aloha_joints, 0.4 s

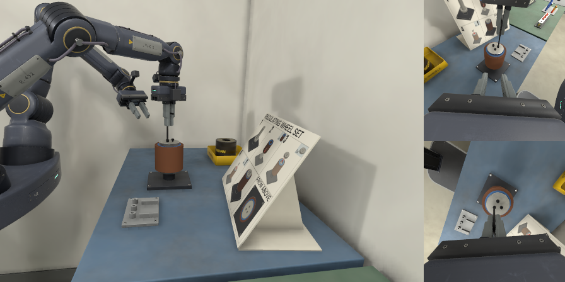R joints -26 56 18 52 -31 87 99, 543 60 221, 0 0 -100, 83 56 0, 4. L joints -8 8 -33 115 51 52 65, 445 222 223, 45 -65 -61, -82 -57 0, 30. Torso joints 511. Base. Camera 520 -819 363, 19 96 -23, 98 -19 4
[-0.147, 0.145, -0.577, 2.015, 0.882, 0.912, 1.137, 0.27, -0.446, 0.977, 0.315, 0.911, -0.536, 1.521, 1.728, 0.04, 0.511, 0.000, 0.000, 0.000]

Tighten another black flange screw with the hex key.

[-0.147, 0.144, -0.577, 2.015, 0.882, 0.913, 1.137, 0.27, -0.403, 1.016, 0.450, 0.877, -0.646, 1.564, 0.852, 0.00, 0.511, 0.000, 0.000, 0.000]
